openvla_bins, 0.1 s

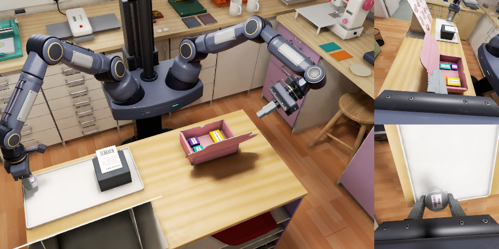R -574 207 1157, 1 75 66, 38 61 -70, 48. L 265 -36 1143, -79 57 23, -36 -74 57, 0. Base. Camera 1051, 2 -69 -73

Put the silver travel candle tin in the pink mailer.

128 118 117 128 128 128 90 128 128 128 128 128 128 0 128 128 128
